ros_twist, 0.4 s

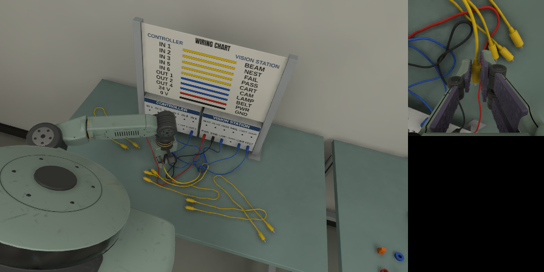R 627 -8 80, 9 8 -99, -63 77 0, 12. Base. Camera -32 -233 1041, 66 8 -75, 24 -96 12

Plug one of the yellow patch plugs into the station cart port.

twist: {linear: {x: 0.050, y: -0.141, z: 0.179}, angular: {x: 0.00, y: 0.00, z: -0.40}}
gripper: {position: 0.000}
cmd_vel: {linear: {x: 0.000, y: 0.000}, angular: {z: 0.000}}
